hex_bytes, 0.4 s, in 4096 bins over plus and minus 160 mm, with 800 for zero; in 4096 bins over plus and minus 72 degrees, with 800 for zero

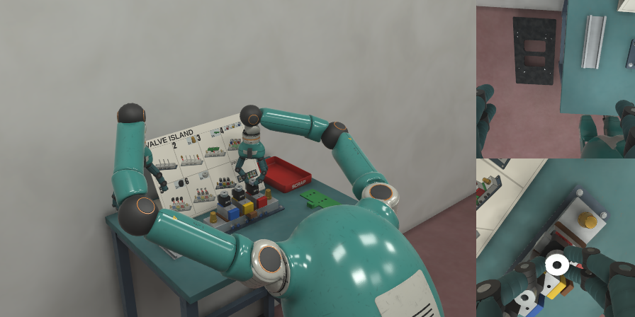R 24 878 1636, 0 100 0, 99 0 -17, 16, tips 0 -17 145, 12 16 146, -12 15 146. L -291 746 1317, 0 100 0, 79 0 61, 126, tips 0 75 145, 12 -74 147, -12 -74 147. Base. Camera 1007, -1 44 90, 100 3 0

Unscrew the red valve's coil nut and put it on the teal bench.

7F97F87F87FF8009C6D7F80071B85480089F8308008AE83E800800800800800800000800800800800800800800800800800800800
